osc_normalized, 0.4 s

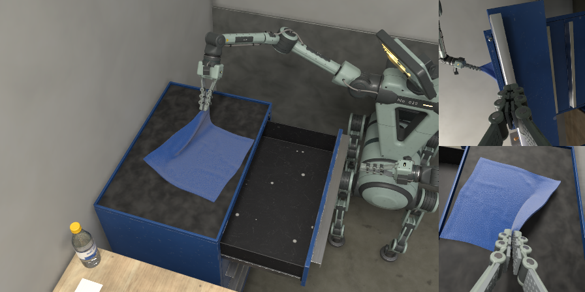R 430 -746 300, 53 -2 -85, -8 -100 -3, 4. L 401 -129 128, 0 -98 -17, 0 17 -98, 0. Camera 1604 -228 1535, -61 -24 -75, -33 94 -4

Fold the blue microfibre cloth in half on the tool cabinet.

[0.025, 0.424, -0.022, -0.016, 0.168, 0.118, 1.00, 0.000, 0.000, 0.000, 0.000, 0.000, 0.000, 1.00]
